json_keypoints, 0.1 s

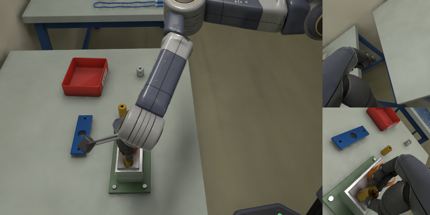R 543 -129 119, -1 0 -100, 16 -99 0, 16, tips 17 29 124, 24 60 125, 6 60 124, -10 41 57, -21 40 52. L 413 304 276, 0 0 -100, -100 0 0, 96, tips 15 12 123, 21 -106 124, 4 -106 125, -13 -107 122, -28 -104 102. Base. Camera 540 358 760, -12 -69 -71, -98 18 -1
{"right": {"points": [543.8, -128.8, 238.7, 540.3, -111.5, 118.7, 546.0, -146.7, 118.7], "thumb": [16.6, 29.0, 124.1], "index": [24.3, 59.7, 124.8], "middle": [5.7, 59.6, 124.4], "ring": [-9.8, 40.8, 57.5], "little": [-21.2, 40.2, 52.3]}, "left": {"points": [413.1, 304.4, 395.6, 355.2, 304.0, 275.6, 471.2, 304.0, 275.6], "thumb": [15.0, 12.0, 123.1], "index": [21.1, -105.7, 124.2], "middle": [4.0, -106.2, 125.3], "ring": [-12.5, -106.9, 121.5], "little": [-28.2, -104.4, 102.2]}, "base": [0.0, 0.0, 0.000]}

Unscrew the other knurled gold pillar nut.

{"right": {"points": [544.3, -130.4, 238.3, 538.0, -122.5, 118.3, 550.7, -139.5, 118.4], "thumb": [18.1, 58.0, 113.0], "index": [21.5, 46.4, 119.8], "middle": [5.6, 47.5, 118.6], "ring": [-10.0, 40.9, 57.1], "little": [-20.9, 40.7, 52.0]}, "left": {"points": [412.5, 303.0, 396.1, 354.7, 303.0, 276.0, 470.7, 303.0, 276.2]}, "base": [0.2, 0.0, 0.000]}
